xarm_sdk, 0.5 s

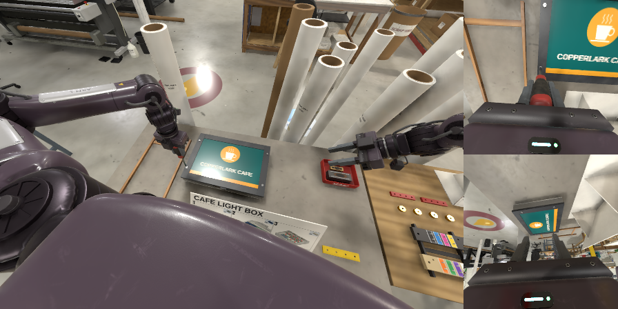R 516 -185 1174, -6 70 -71, -100 -8 1, 47. L 365 375 1085, -1 2 -100, 13 -99 -2, 29. Base. Head 23 57. Camera 119 28 1630, 50 21 -84, 39 -92 0
right.set_servo_cartesian([516.1, -185.0, 1174.1, 179.2, 45.0, -86.0])
right.set_gripper_position(360)
left.set_servo_cartesian([365.1, 374.9, 1085.0, -179.1, 0.4, 7.6])
left.set_gripper_position(225)
base.move(0.0, 0.0, 0.0)
head.move(22.9, 57.3)

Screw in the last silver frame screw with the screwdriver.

right.set_servo_cartesian([517.0, -184.9, 1175.4, 179.5, 45.0, -85.9])
left.set_servo_cartesian([364.5, 374.5, 1084.1, -179.8, 0.1, -51.7])
left.set_gripper_position(4)
base.move(0.1, 0.0, 0.0)
